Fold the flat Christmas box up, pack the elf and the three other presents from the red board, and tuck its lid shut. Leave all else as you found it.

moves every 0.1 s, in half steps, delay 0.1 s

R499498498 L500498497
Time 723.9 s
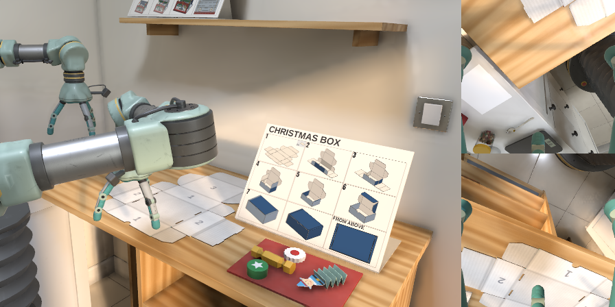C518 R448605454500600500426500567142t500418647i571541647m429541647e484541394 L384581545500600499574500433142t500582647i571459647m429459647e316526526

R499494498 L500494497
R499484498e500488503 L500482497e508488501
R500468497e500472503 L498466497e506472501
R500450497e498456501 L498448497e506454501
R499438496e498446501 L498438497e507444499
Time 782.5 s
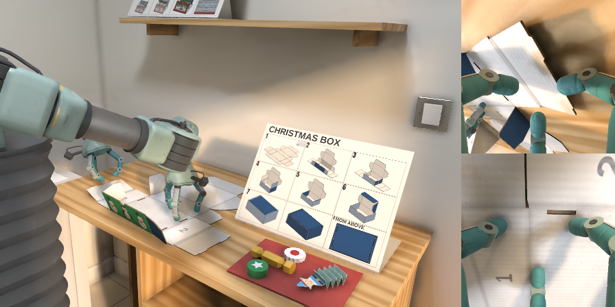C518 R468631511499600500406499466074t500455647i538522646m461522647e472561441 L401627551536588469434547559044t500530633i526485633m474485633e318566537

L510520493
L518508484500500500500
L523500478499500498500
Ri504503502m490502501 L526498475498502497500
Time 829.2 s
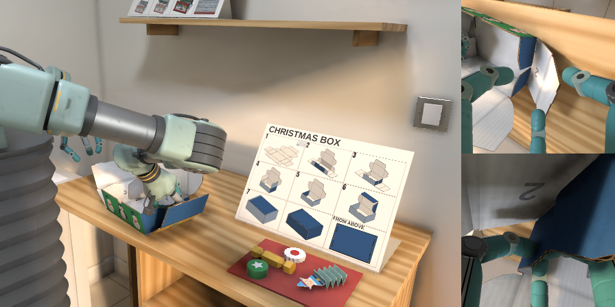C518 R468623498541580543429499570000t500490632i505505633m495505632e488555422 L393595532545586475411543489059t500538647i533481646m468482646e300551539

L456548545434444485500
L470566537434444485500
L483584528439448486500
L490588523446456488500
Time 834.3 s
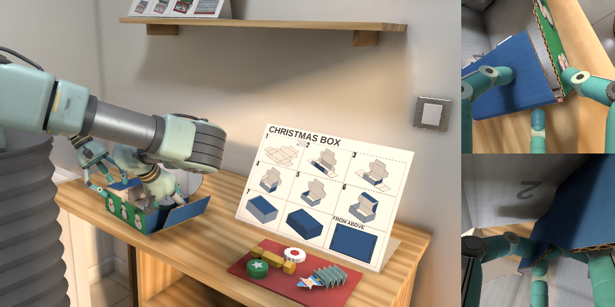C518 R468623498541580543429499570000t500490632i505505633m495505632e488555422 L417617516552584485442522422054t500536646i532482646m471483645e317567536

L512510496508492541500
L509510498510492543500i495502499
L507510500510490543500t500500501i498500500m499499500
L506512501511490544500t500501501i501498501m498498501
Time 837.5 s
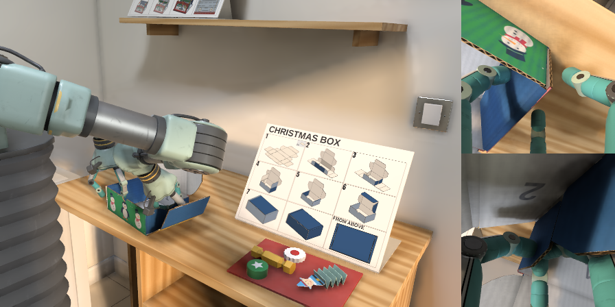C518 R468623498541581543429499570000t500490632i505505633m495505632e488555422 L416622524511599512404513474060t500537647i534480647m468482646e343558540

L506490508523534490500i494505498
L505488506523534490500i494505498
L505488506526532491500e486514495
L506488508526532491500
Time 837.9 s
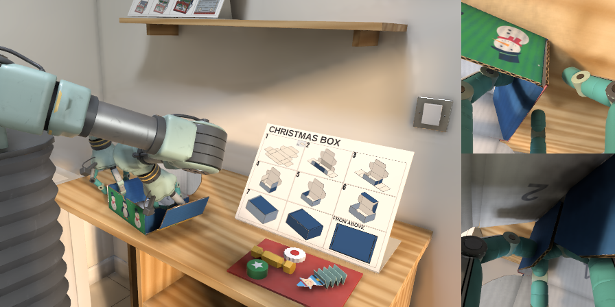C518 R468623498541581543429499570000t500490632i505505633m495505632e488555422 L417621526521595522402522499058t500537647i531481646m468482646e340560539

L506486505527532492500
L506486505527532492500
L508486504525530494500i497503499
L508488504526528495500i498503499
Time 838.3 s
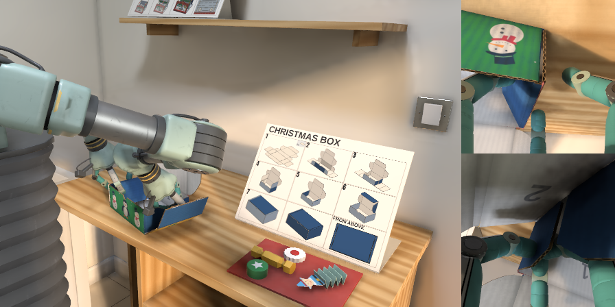C518 R468623498541581543429499570000t500490632i505505633m495505632e488555422 L418619527529591531405525518057t500537647i530482646m468482646e338561539

L508486504525528496500i499503500
L508486504526528498500t500502500i501502500m498499500
L505490504521526502500i501501500
L505494504515524506500t500503500i503500500m498498500
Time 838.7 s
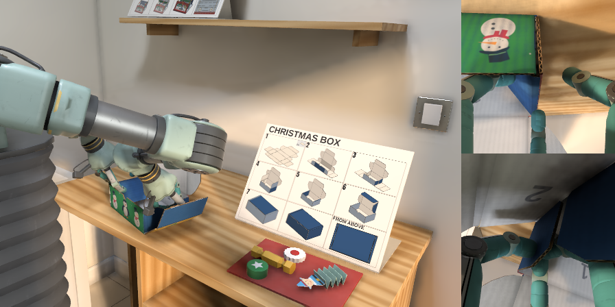C518 R468623498541581543429499570000t500490632i505505633m495505632e488555422 L420616528537585538410523537059t500538647i531482646m467481646e337562539

L504496505510522510500
L505496504508522511500i503501500
L503496500506516508500
L500498500i502502500
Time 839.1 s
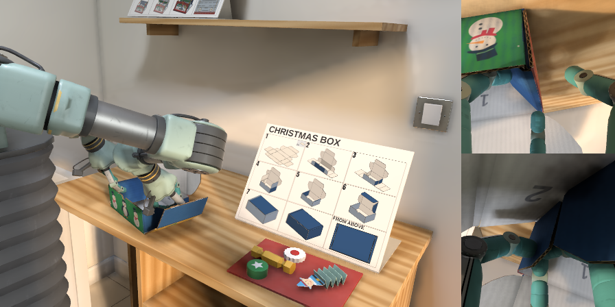C518 R468623498541581543429499570000t500490632i505505633m495505632e488555422 L421616529538584538415515550064t500541646i534480646m465480646e337560540

hold
L497498500501500502500i502502501
hold
Li502503501
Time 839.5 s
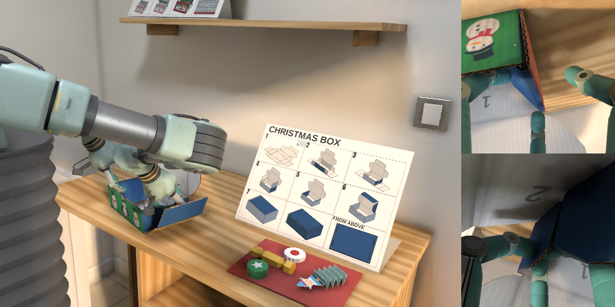C518 R468623498541581543429499570000t500490632i505505633m495505632e488555422 L421616529537585538416514552064t500541646i534479647m465480646e338559540

L502500499501502502500
L508502501499512506500i503503500
L517504502498522511500
L524506505499532516500
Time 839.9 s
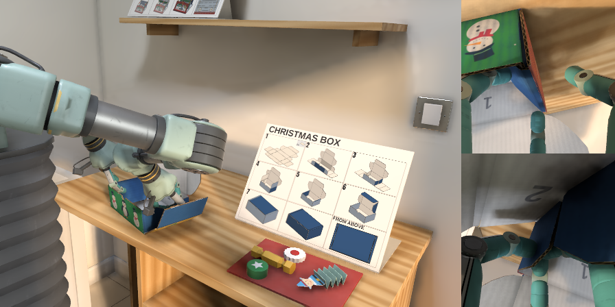C518 R468623498541581543429499570000t500490632i505505633m495505632e488555422 L422616529537585537417512555065t500541646i535480647m465480646e338559540

L528506504500534517500
L530510503502532516500
L528514501502526513500
L529518498504520512500
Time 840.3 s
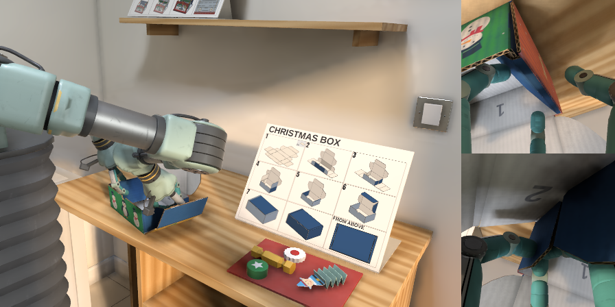C518 R468623498541581543429499570000t500490632i505505633m495505632e488555422 L427618530535589530428505570066t500541646i537480647m465480646e342556541

L529520498503518510500t500497500i497502499m502502500
L518522501503512508500t500495500i495502500m504502501
L505526504t500492500i492503500m506504501
L492526509502502499500t500488500i490506500m510506500
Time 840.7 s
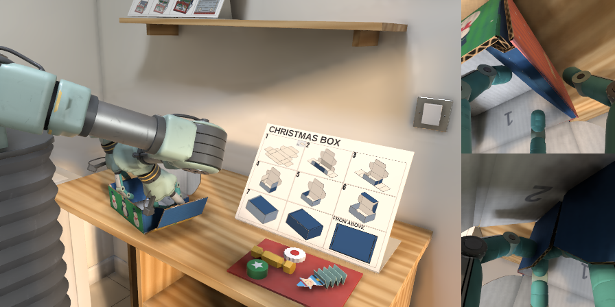C518 R468623498541581543429499570000t500490632i505505633m495505632e488555422 L431621530532590528435500576059t500537647i534480647m468481647e347556539

L485524514503502498500t500495500i496503500m505503500
L484516515t500495500i496504500m505503500
L488510511t500495500i496504500m505503500
L493504508502500499500
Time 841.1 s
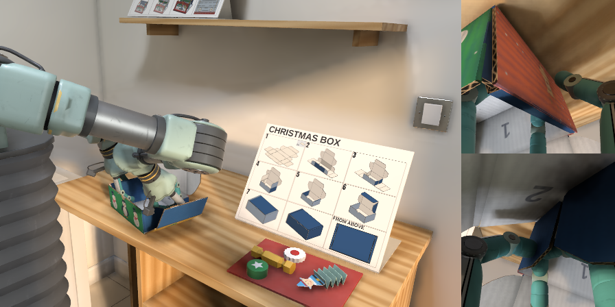C518 R468623498541581543429499570000t500490632i505505633m495505632e488555422 L429625532534590528436500577041t500527647i525481647m476486647e344559539

Lt500495500i498507500m505503500
Lt500495500i497507500m500500499
Lt500495500m500500499
L496504505t500495500i497507499
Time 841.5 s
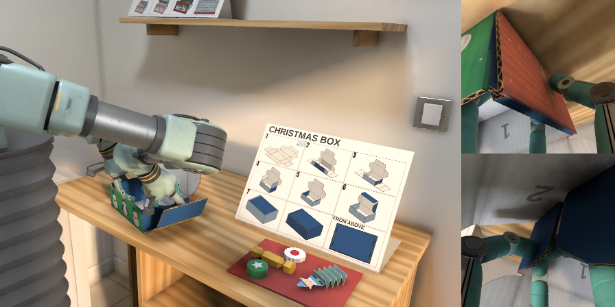C518 R468623498541581543429499570000t500490632i505505633m495505632e488555423 L429626532534590528436500577036t500521647i523481647m477486647e344559539

L495506504t500500499i496508499
L497510502t500501500m500501500
L498512504
Li498509500
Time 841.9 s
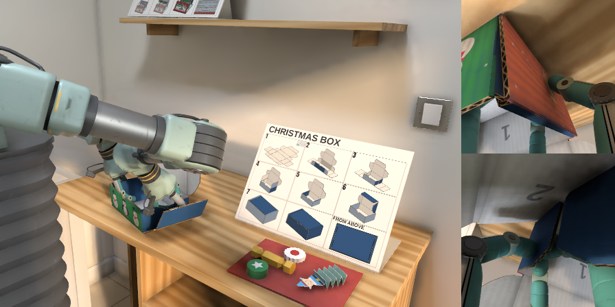C518 R468623498541581543429499570000t500490632i505505633m495505632e488555423 L429626532534590528436500577034t500521647i520481647m477486647e344559539

L496506505i498509500
hold
Li498510500
Li497510500
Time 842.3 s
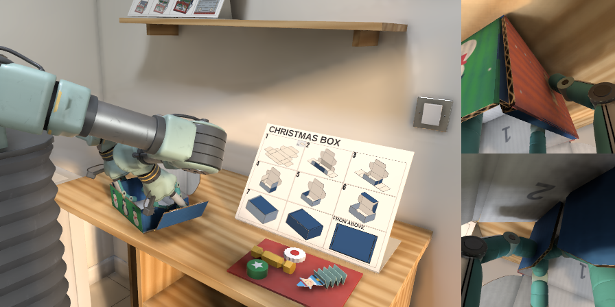C518 R468623498541581543429499570000t500490632i505505633m495505632e488555423 L429627532534590528436500577034t500522647i518481647m476486647e344560539

Li497510499
Li496511499
Li496511499
Li496511499
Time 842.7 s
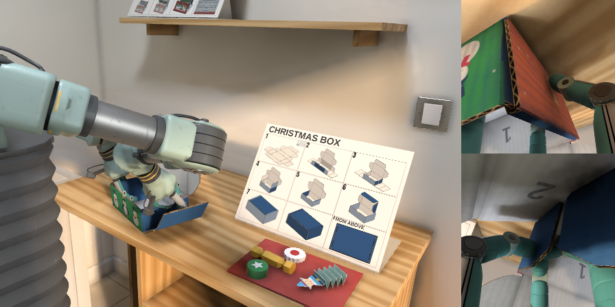C518 R468623498541581543429499570000t500490632i505505633m495505632e488555423 L429627532534590528436500577033t500522647i515482648m476486647e344560539

Li495512498
Li495512498
Li495512498
Li495512498
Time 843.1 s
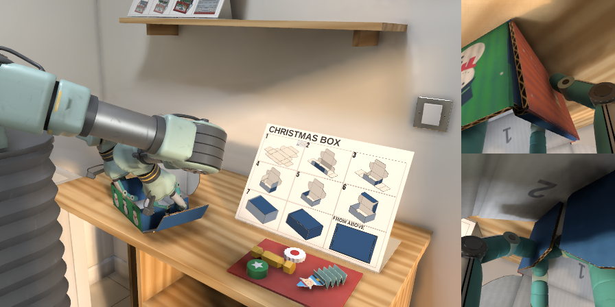C518 R468623498541581543429499570000t500490632i505505633m495505632e488555423 L429627532534590528436500577032t500523648i513483649m476486647e344560539

Li495513498
Li494513498
L496500505500498500500
L496498505496498498500i493514497
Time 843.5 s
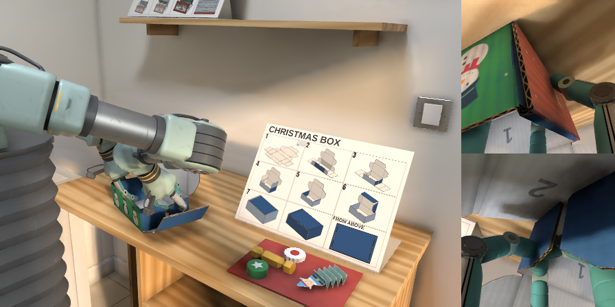C518 R468623498541581543429499570000t500490632i505505633m495505632e488555423 L429627532534590528436500577031t500523648i511484649m476486647e344560539

L496496505492498493500t500495498i495513496m503502499
L495492506488500491500t500482492i479522484m519511491
L496490505490500490500t500471484i466529468m532519479
L496490505492500493500t500465477i463531458m535522472
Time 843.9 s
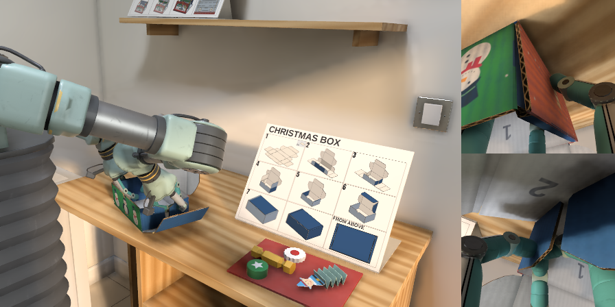C518 R468623499541581543429499570000t500490632i505505633m495505632e488555423 L429627532538590522436508577016t500521647i500489645m488489643e340560539

Lt500465477i474528469m527520477
Lt500469480i472523467m526516479
Lt500473483i472521469m525514481
L502496496
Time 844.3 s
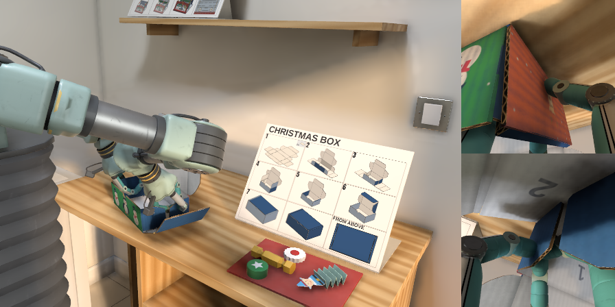C518 R468623498541581543429499570000t500490632i505505633m495505632e488555422 L428626533539590521436510577004t500515644i499496642m490494640e339560540

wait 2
L500500497504500502500
L500504497509500506500
L502506496513498510500
L502506496513498510500
